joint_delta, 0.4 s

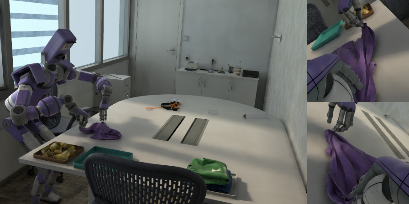R joints 61 55 -38 133 55 -70 14, 426 -131 69, 0 0 -100, 71 71 0, 0, tips 14 43 125, 23 51 126, 4 46 125, -13 47 122. L joints 94 61 -76 114 90 -49 -28, 454 134 50, 1 -3 -100, -29 96 -4, 33, tips 15 -23 125, 21 -71 126, 4 -71 125, -13 -71 122. Torso joints 330. Base. Camera 1418 -1885 782, -26 93 -26, 96 29 6

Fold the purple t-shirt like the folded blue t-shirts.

Rt505531486i495479490m502492495r500501500 L467481500453545507379499t500500500i500500500m500500500r500500500
